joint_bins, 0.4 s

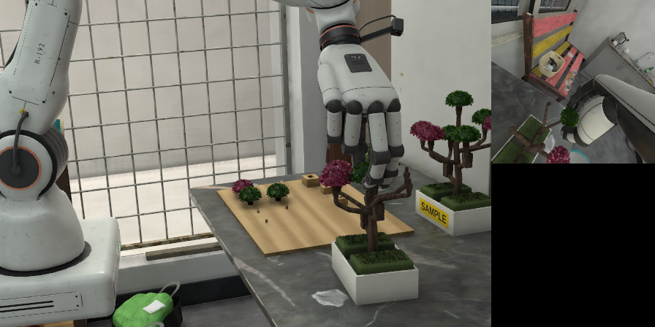R joints 5 13 97 -61 83 68, 599 -167 232, -3 4 -100, 9 -100 -4, 45, tips 22 29 176, 34 95 178, 9 96 178, -14 60 80, -31 59 72. Torso joints 430. Base. Camera 289 -1169 544, 11 96 -27, 99 -13 -6

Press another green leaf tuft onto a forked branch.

128 129 131 128 125 132 57 128 128 128 128 128 128 128 128 128 128 128 128 128 128 128 128 128 128 128
